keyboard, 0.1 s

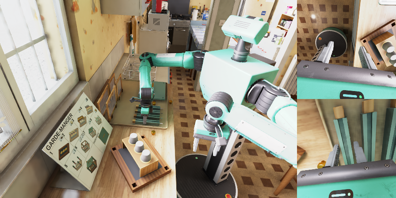R 9 800 934, 0 100 0, 9 0 100, 35. L 235 539 467, 0 100 1, -97 0 24, 63. Base. Camera 837, 2 56 83, 100 -4 0

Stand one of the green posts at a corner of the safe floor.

R> f3 s1
